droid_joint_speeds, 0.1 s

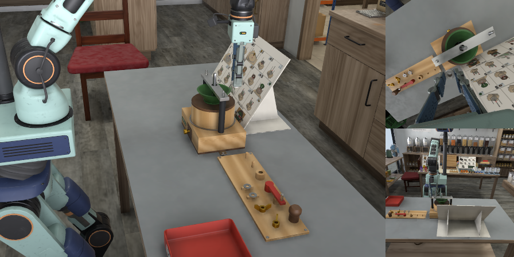R joints -12 35 -11 79 7 66 13, 594 51 1037, 0 0 -100, 21 98 0, 27. Torso joints 372. Base. Camera 141 -1052 1521, 24 84 -49, 96 -27 2

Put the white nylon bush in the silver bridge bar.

[-0.25, -0.36, 0.15, 0.27, -0.11, 0.00, -0.12, 1.00, 0.000, 0.000, 0.000, 0.00]
